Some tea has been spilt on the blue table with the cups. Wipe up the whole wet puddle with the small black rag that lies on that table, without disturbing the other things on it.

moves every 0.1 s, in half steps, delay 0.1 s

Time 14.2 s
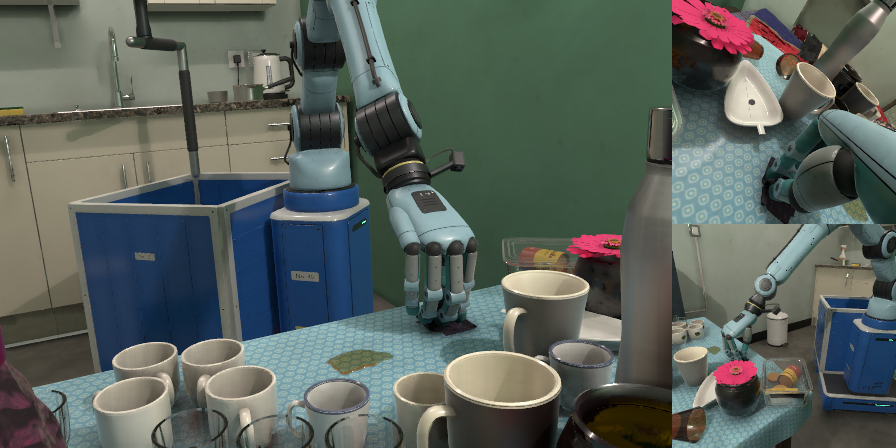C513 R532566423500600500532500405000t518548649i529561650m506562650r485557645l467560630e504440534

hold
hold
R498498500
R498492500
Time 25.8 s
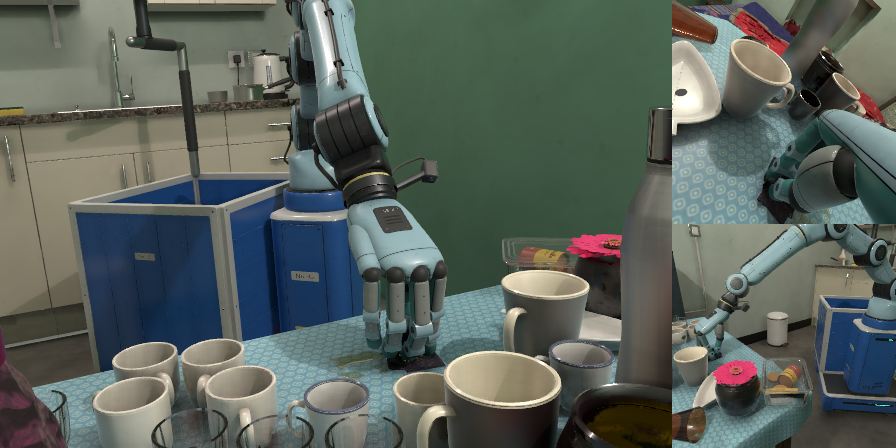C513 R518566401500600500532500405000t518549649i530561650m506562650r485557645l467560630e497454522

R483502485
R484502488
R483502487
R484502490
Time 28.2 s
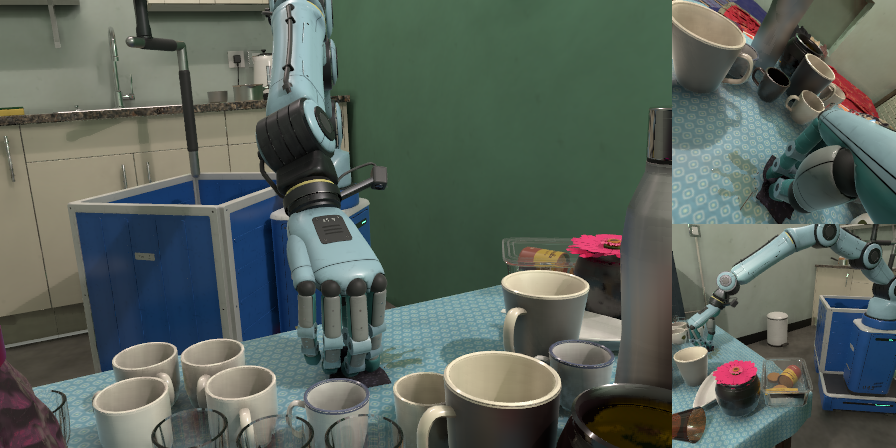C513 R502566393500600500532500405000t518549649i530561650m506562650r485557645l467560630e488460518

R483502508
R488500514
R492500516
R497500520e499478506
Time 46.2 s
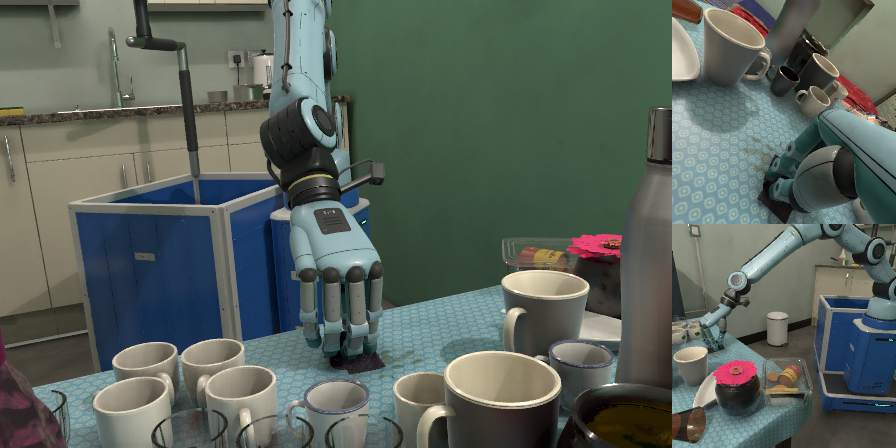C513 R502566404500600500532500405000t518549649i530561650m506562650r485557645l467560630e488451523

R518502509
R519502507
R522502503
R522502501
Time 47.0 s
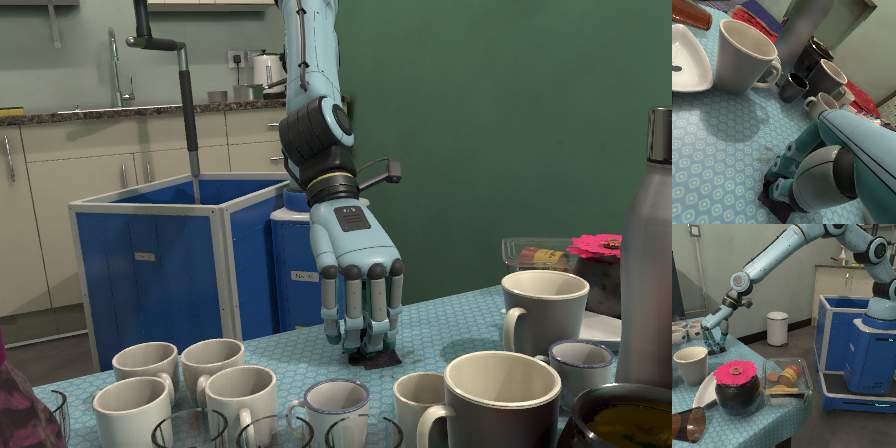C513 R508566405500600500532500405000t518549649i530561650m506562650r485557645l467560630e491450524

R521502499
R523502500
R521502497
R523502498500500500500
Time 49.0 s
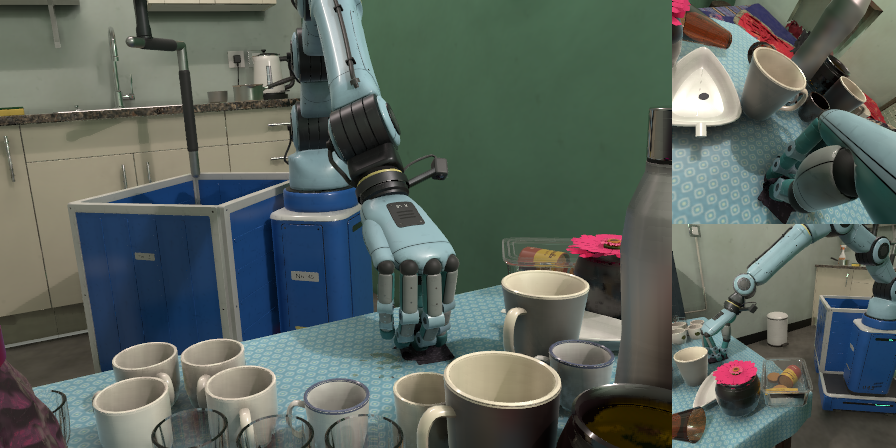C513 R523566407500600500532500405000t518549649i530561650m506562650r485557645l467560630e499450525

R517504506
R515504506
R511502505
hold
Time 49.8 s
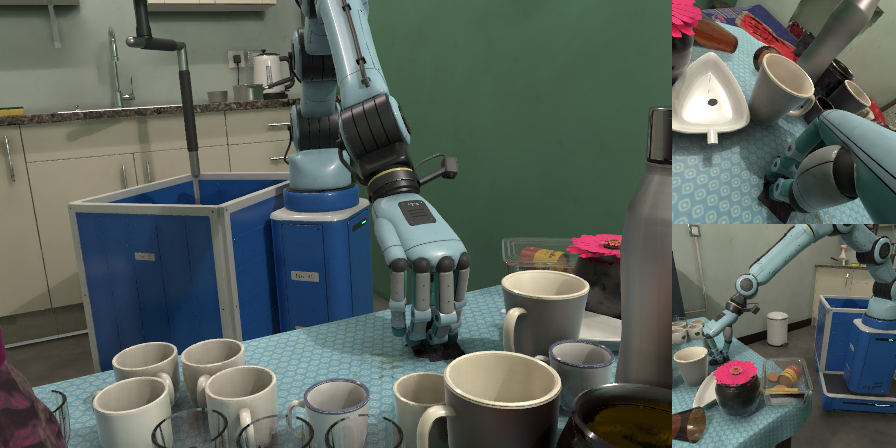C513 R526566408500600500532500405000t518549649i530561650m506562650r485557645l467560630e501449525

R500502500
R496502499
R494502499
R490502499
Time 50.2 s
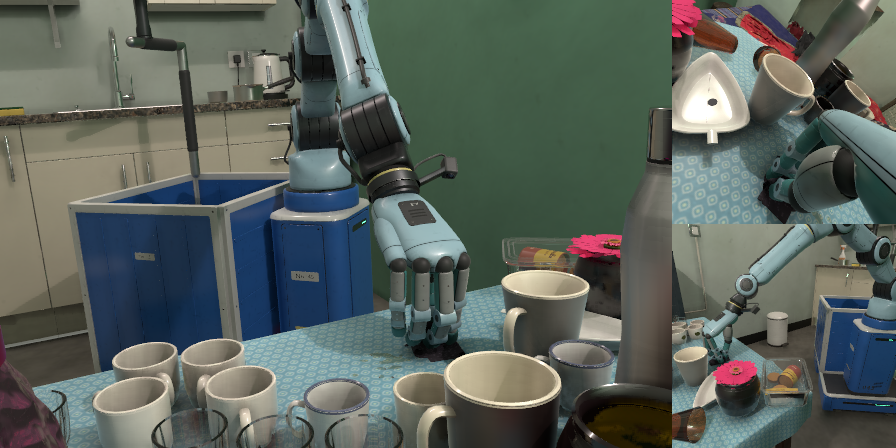C513 R526566408500600500532500405000t518549649i530561650m506562650r485557645l467560630e501449525

R486502499
R483504496
R481504495
R481504493
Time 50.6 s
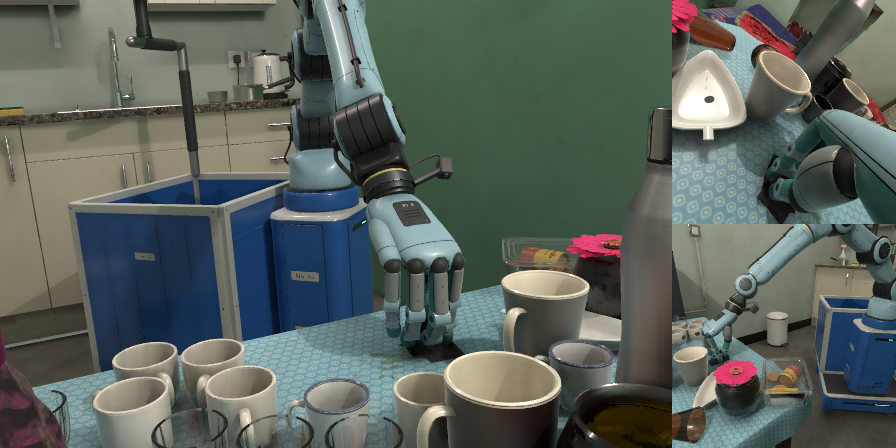C513 R524566407500600500532500405000t518549649i530561650m506562650r485557645l467560630e500449525

R481504493
R481502493
R482502491
R482502491
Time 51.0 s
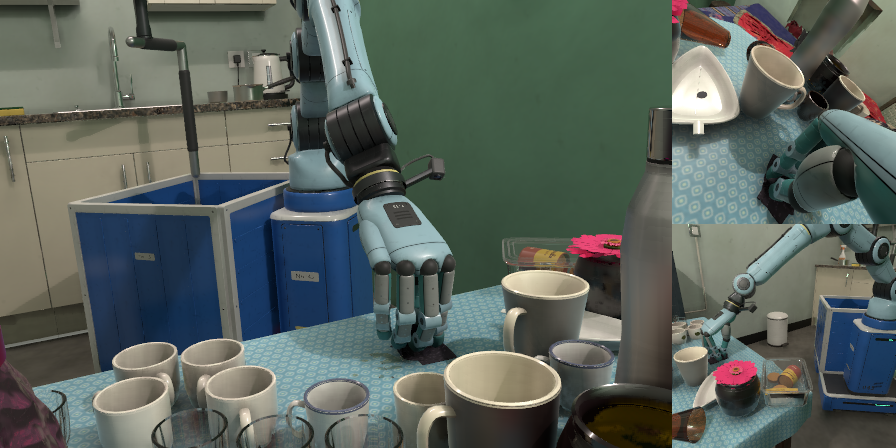C513 R522566406500600500532500405000t518549649i530561650m506562650r485557645l467560630e499450525

R484502490
R484502490
R484502490
R484502488
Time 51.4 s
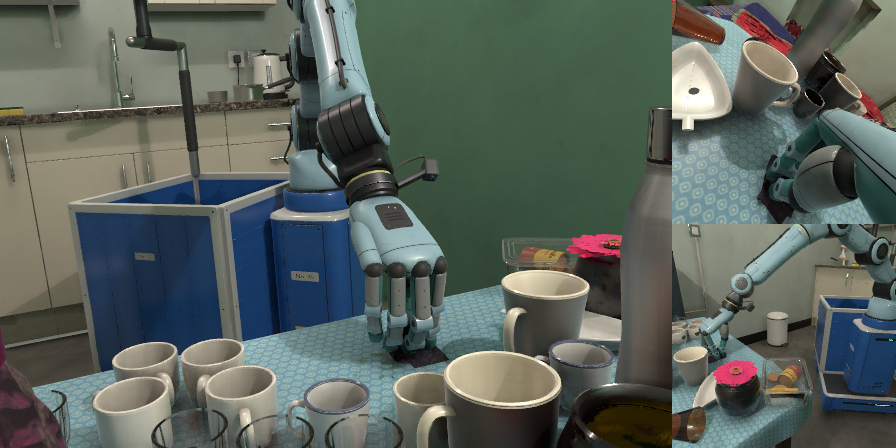C513 R519566405500600500532500405000t518549649i530561650m506562650r485557645l467560630e497451524

R484504488
R485504486
R485502486
R485502484
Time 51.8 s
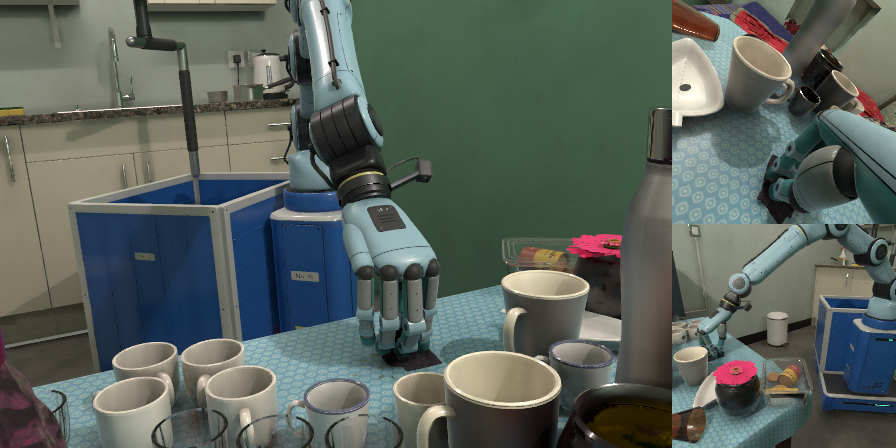C513 R517566403500600500532500405000t518549649i530561650m506562650r485557645l467560630e496452523

R487504484
R487504484
R489504485
R488504483
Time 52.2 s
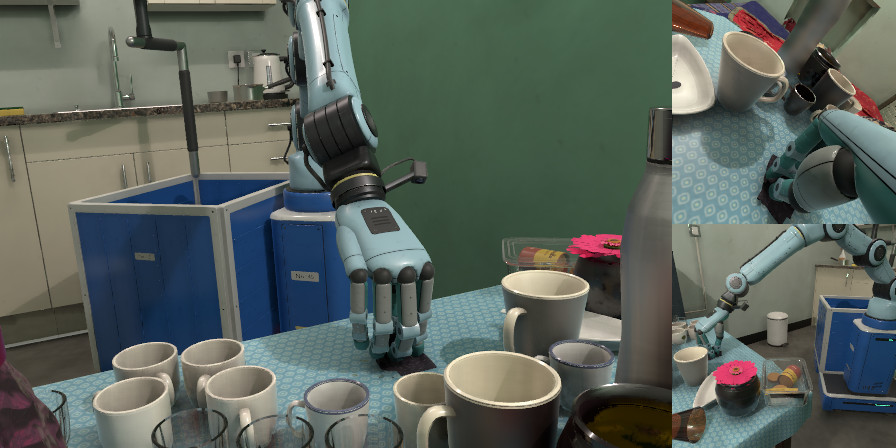C513 R515566401500600500532500405000t518549649i530561650m506562650r485557645l467560630e495454522

R488504483
R488504483
R490502483
R490502481
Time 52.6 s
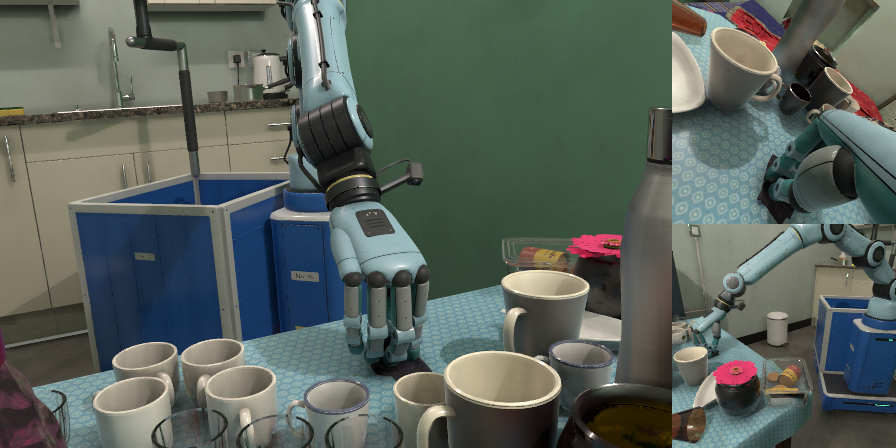C513 R513566398500600500532500405000t518549649i530561650m506562650r485557645l467560630e494456520

R490502481
R490502483
R490502483
R489502485
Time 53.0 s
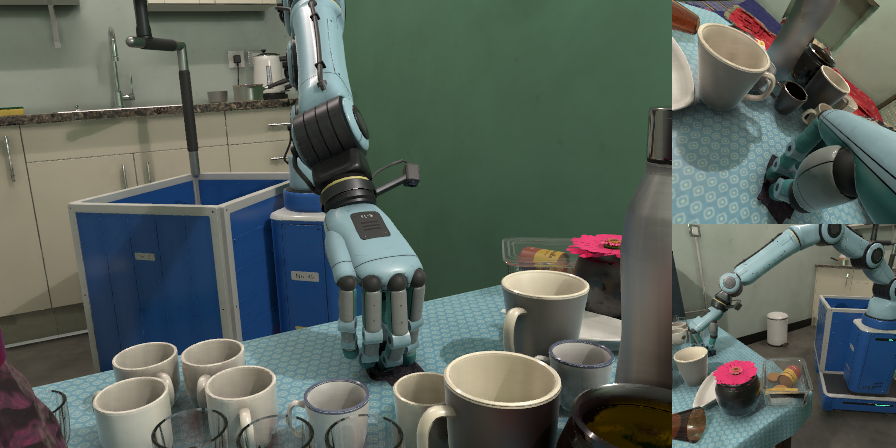C513 R512566395500600501532500405000t518549649i530561650m506562650r485557645l467560630e494458519

R487502486
R486502488
R484502490
R482502491
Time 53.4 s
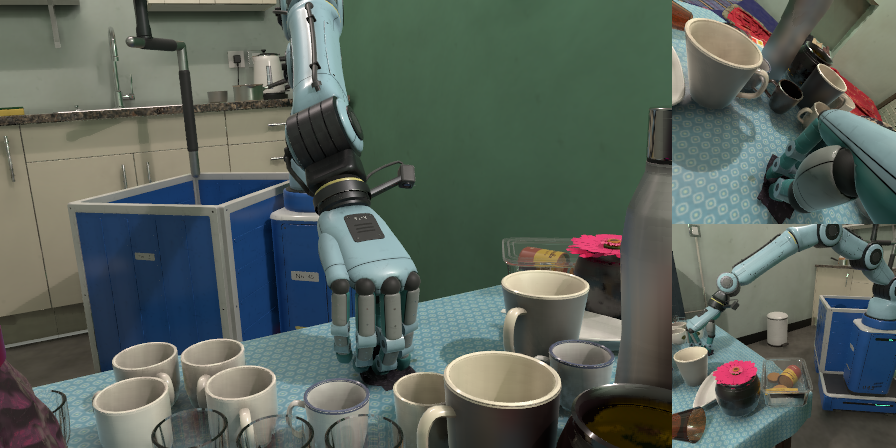C513 R510566393500600501532500405000t518549649i530561650m506562650r485557645l467560630e493460518

R479502493
R478502497
R479504501
R481502503
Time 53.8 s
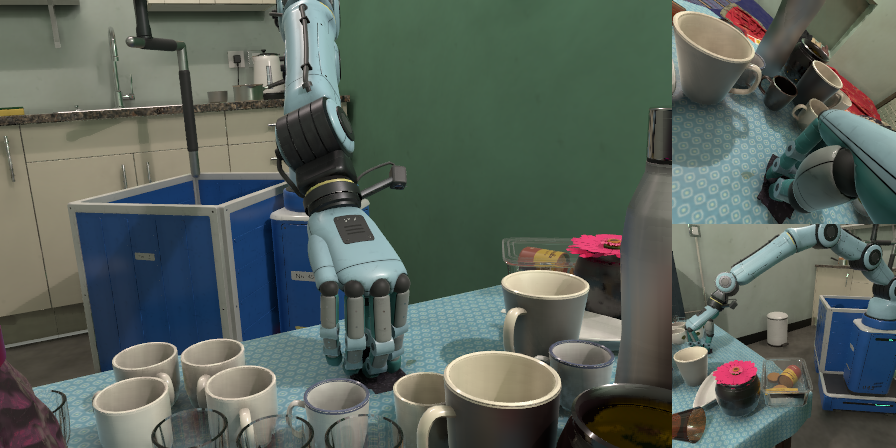C513 R507566392500600500532500405000t518549649i530561650m506562650r485557645l467560630e491461517

R480502507
R479502509
R479502509
R481502510
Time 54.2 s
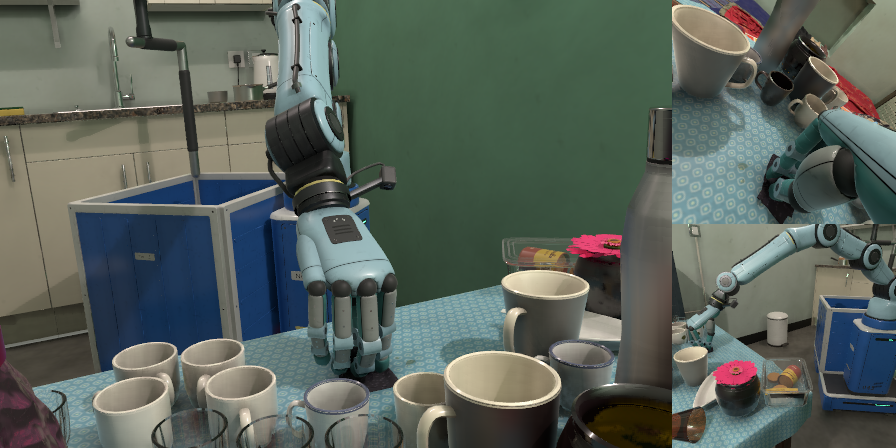C513 R504566393500600500532500405000t518549649i530561650m506562650r485557645l467560630e490460518

R485502511
R487502511
R491502512
R495502513
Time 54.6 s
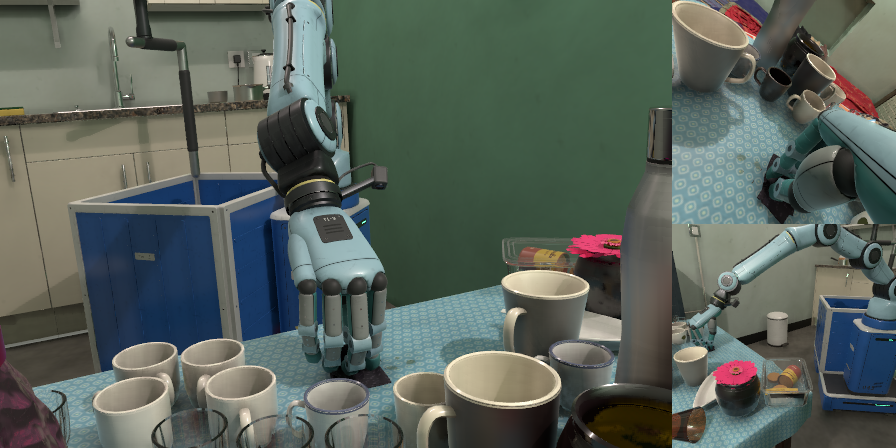C513 R502566395500600500532500405000t518549649i530561650m506562650r485557645l467560630e488459518

R498502516
R501502519
R502500523
R504500524
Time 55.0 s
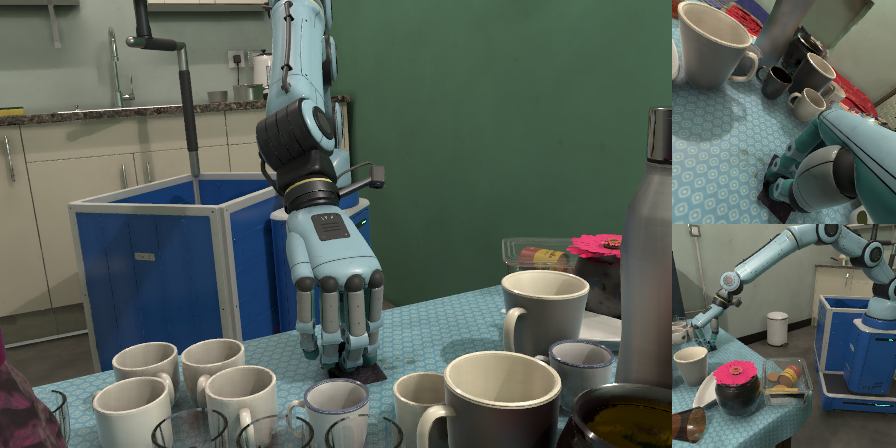C513 R502566397500600500532500405000t518549649i530561650m506562650r485557645l467560630e488457520

R507500522
R507500520
R508502518
R508502518e505480505
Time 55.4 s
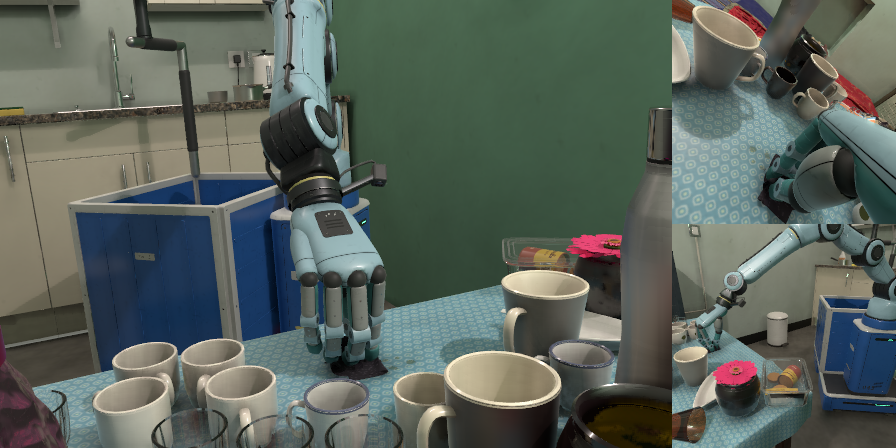C513 R503566400500600500532500405000t518549649i530561650m506562650r485557645l467560630e489454521

R510502517
R513502516
R513502516
R515502516
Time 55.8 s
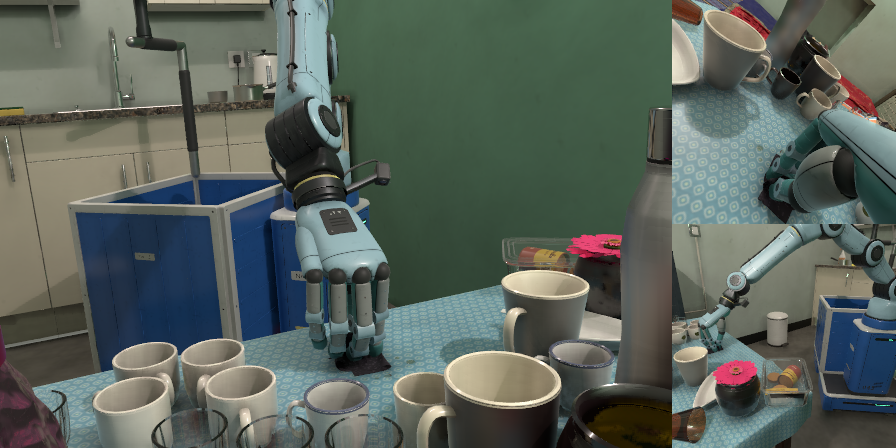C513 R504566403500600500532500405000t518549649i530561650m506562650r485557645l467560630e489452522

R513502516
R513502516
R513502514
R517502515
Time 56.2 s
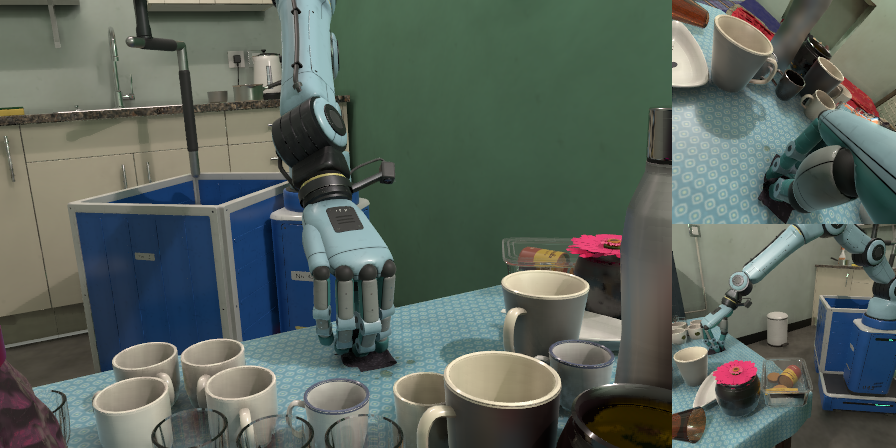C513 R506566405500600500532500405000t518549649i530561650m506562650r485557645l467560630e490450523

R517502513
R520502511
R519502507
R519502505
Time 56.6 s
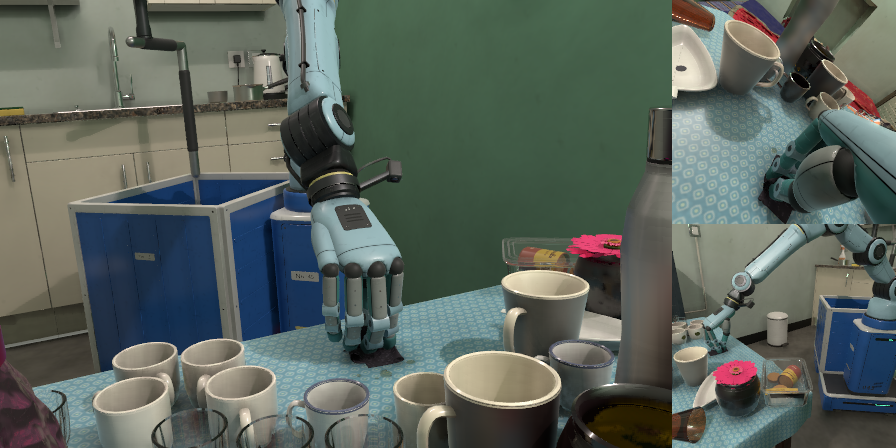C513 R508566407500600500532500405000t518549649i530561650m506562650r485557645l467560630e491448525

R520502503
R520502501
R519502497
R520502495
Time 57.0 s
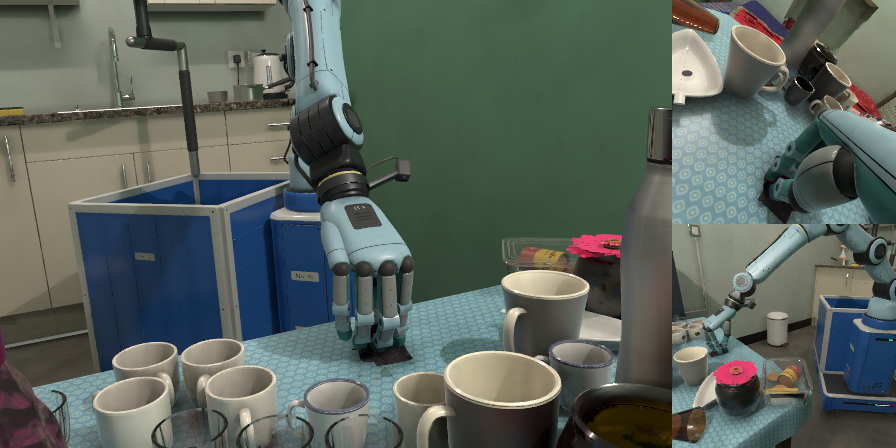C513 R511566407500600500532500405000t518549649i530561650m506562650r485557645l467560630e493448525

R520502493
R520500493
R517500490
R515500489
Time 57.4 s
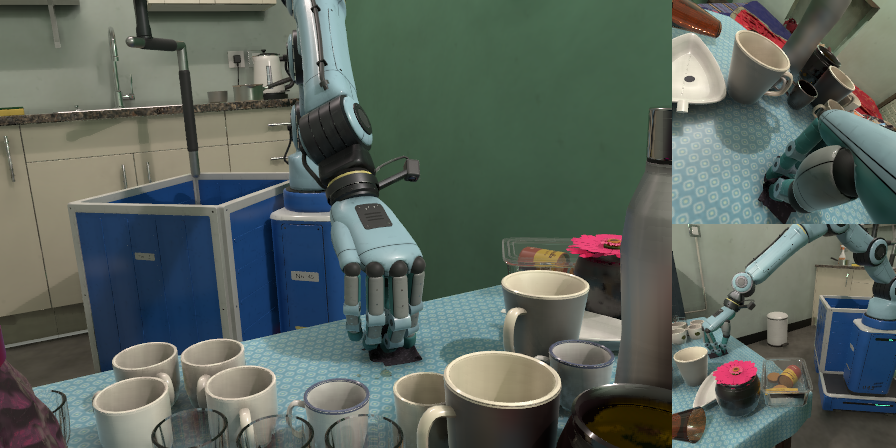C513 R514566406500600500532500405000t518549649i530561650m506562650r485557645l467560630e495449524

R511500488
R509502488
R505502489
hold
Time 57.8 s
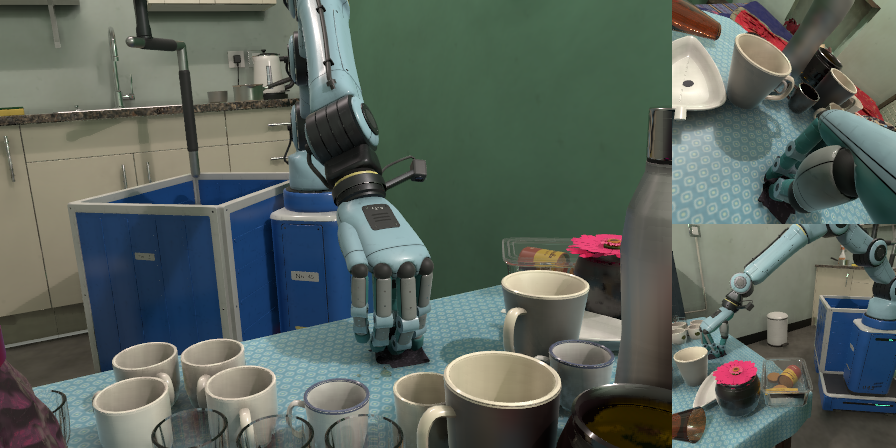C513 R516566405500600500532500405000t518549649i530561650m506562650r485557645l467560630e496450523

hold
hold
hold
R500502494
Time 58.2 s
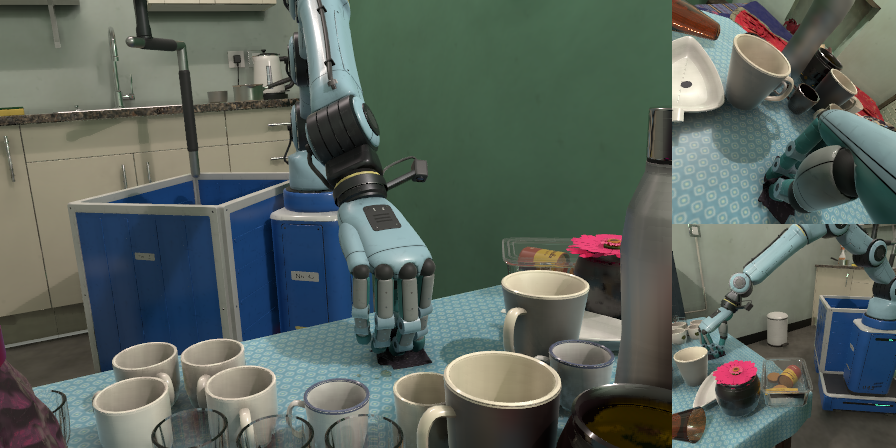C513 R516566404500600500532500405000t518549649i530561650m506562650r485557645l467560630e496451523

R500502485
R499502481
R495502478
R493502480
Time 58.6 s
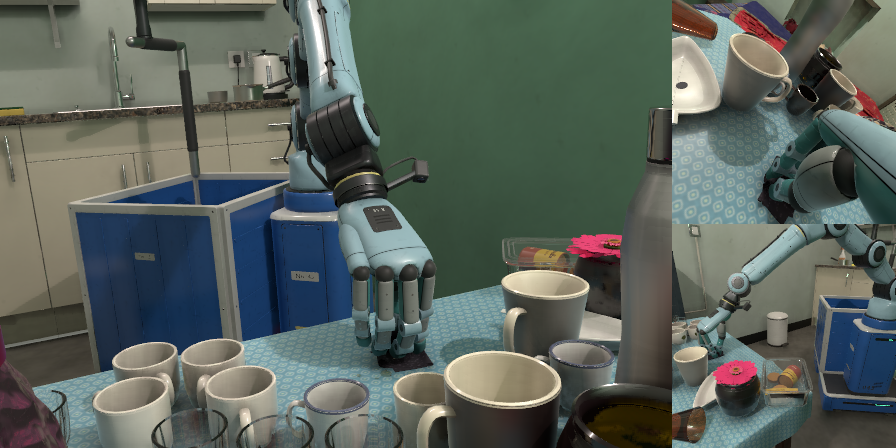C513 R516566402500600501532500405000t518549649i530561650m506562650r485557645l467560630e496452522

R488502481
R486502482
R484502483
R483502487
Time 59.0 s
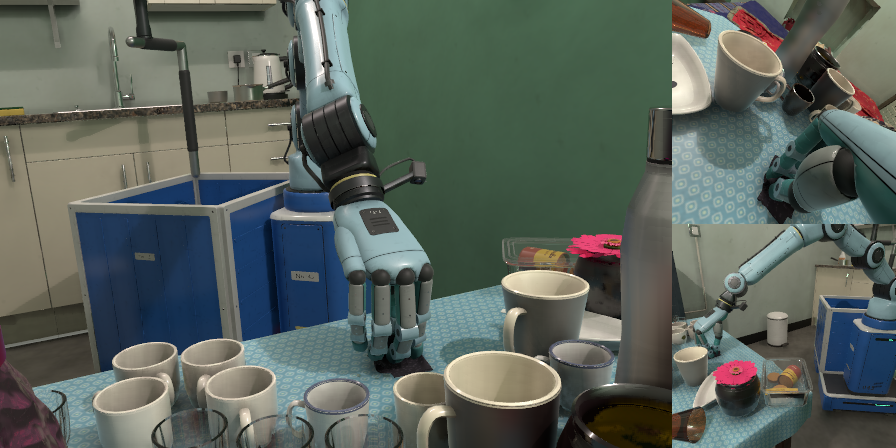C513 R515566399500600501532501405000t518549649i530561650m506562650r485557645l467560630e495454521

R484502490
R484502496
R484502500
R483502502
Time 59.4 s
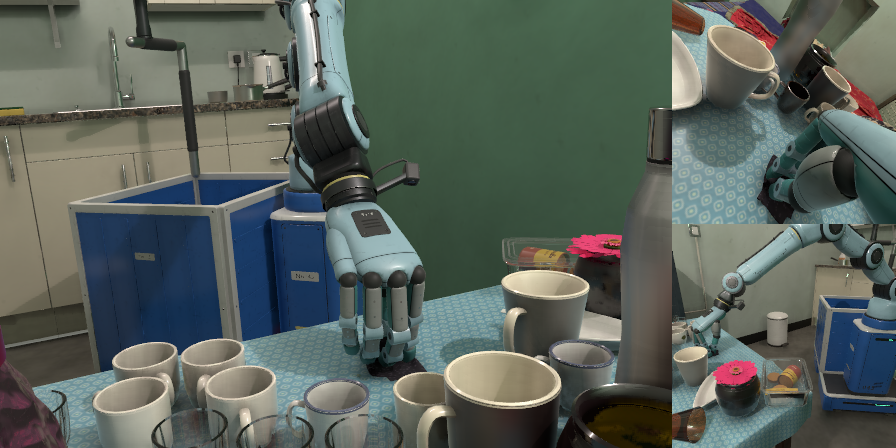C513 R512566398500600500532500405000t518549649i530561650m506562650r485557645l467560630e494455520

R482502506
R482502506
R480502507
R482502508
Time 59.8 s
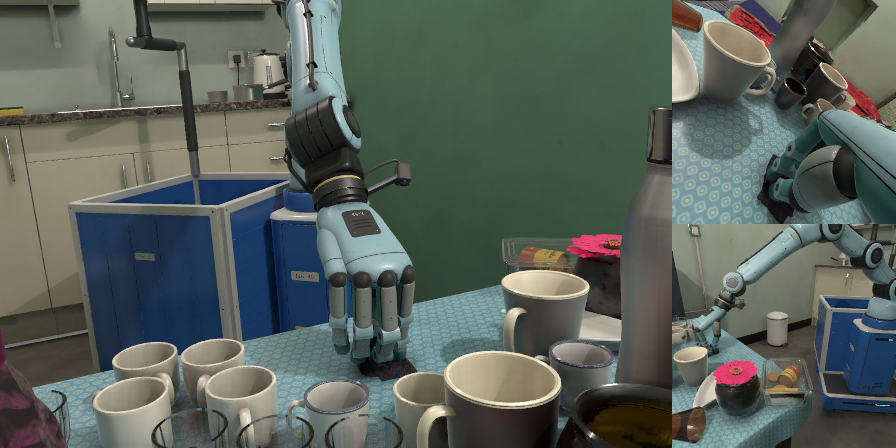C513 R510566399500600500532500405000t518549649i530561650m506562650r485557645l467560630e492455520

R483502508
R486502513
R490502516
R493502521
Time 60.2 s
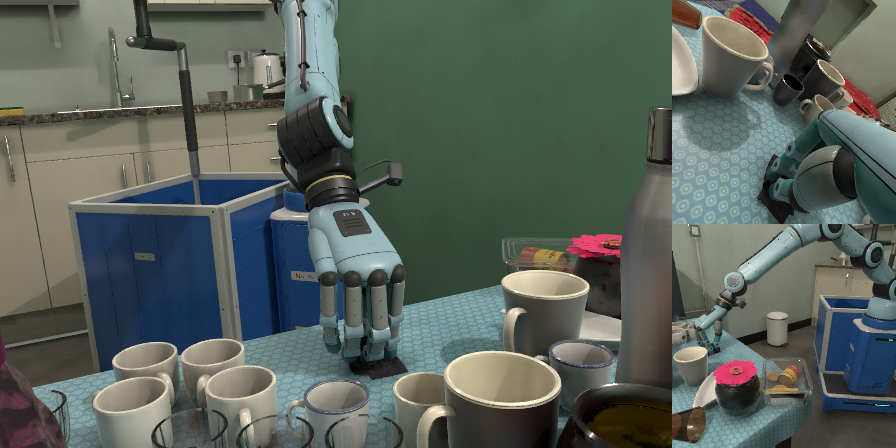C513 R507566400500600500532500405000t518549649i530561650m506562650r485557645l467560630e491454521

R497502522
R500504523
R503504521
R507502520
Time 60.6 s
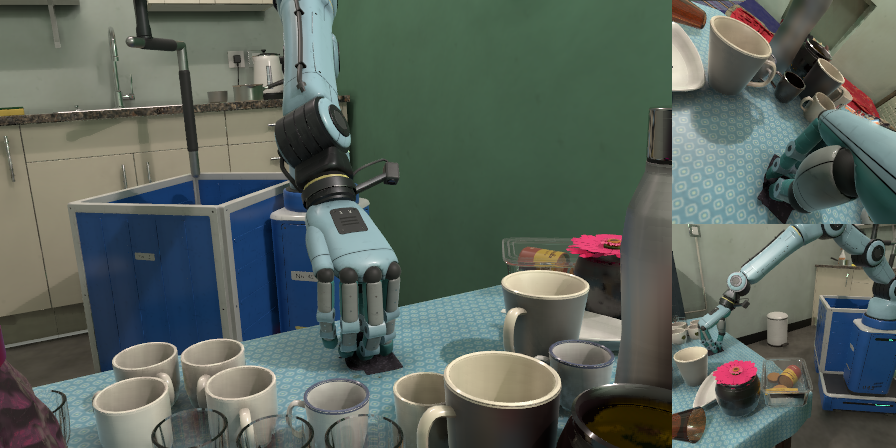C513 R507566403500600500532500405000t518549649i530561650m506562650r485557645l467560630e491451522

R512502519
R515502516
R517502513
R516504508
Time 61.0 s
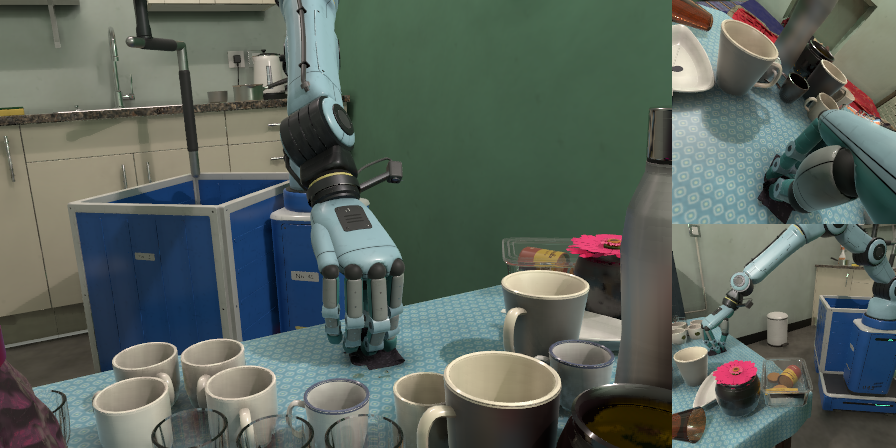C513 R508566406500600500532500405000t518549649i530561650m506562650r485557645l467560630e491449524

R517504504
R518504501
R519502497
R520502493
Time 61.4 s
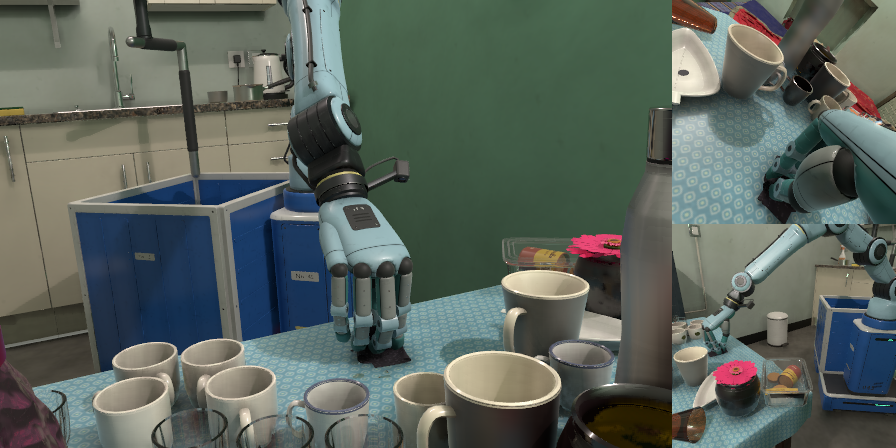C513 R511566406500600500532500405000t518549649i530561650m506562650r485557645l467560630e493449524

R520502493
R518502492
R516502494
R509502490
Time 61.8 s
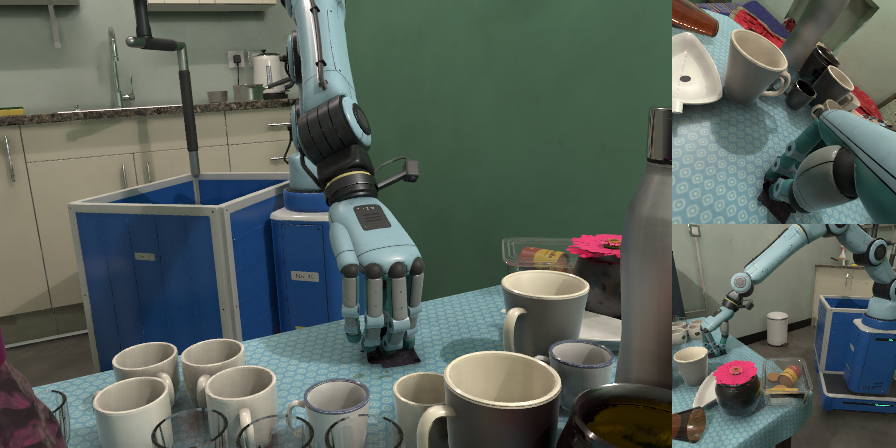C513 R514566405500600500532500405000t518549649i530561650m506562650r485557645l467560630e494450524

R504502484
R499502481
R495502480
R492502483
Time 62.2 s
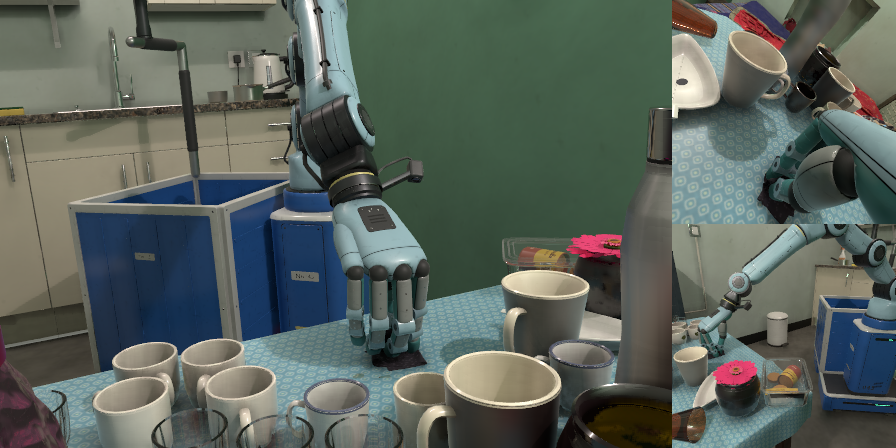C513 R514566403500600501532501405000t518549649i530561650m506562650r485557645l467560630e495451523

R489502487
R484502490
R481502495
R480502499
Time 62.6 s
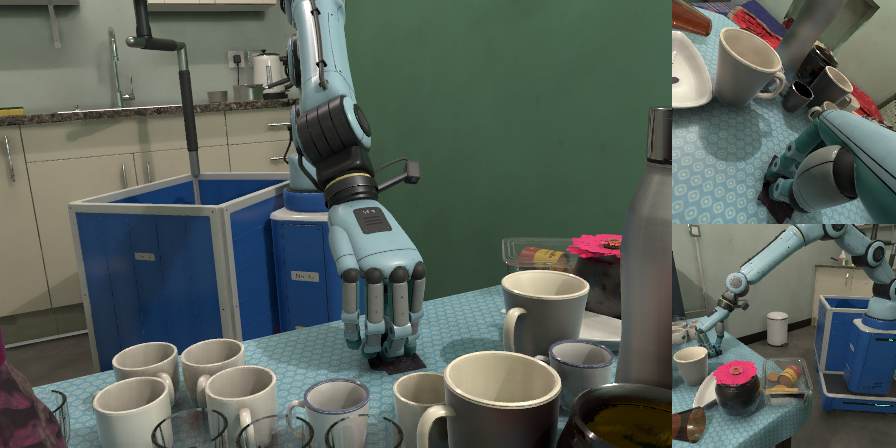C513 R513566401500600500532500405000t518549649i530561650m506562650r485557645l467560630e494453522

R480502505
R483502510
R486502515
R492502516
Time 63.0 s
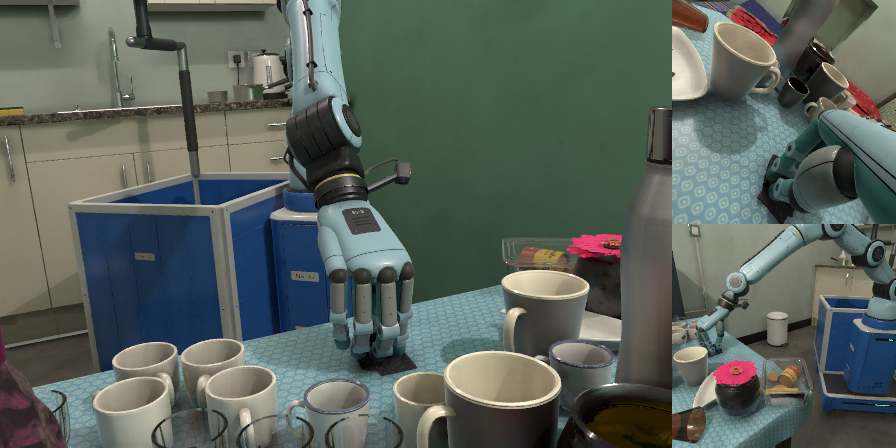C513 R510566402500600500532500405000t518549649i530561650m506562650r485557645l467560630e493453522

R496502517
R502502515
R507502512
R515502508
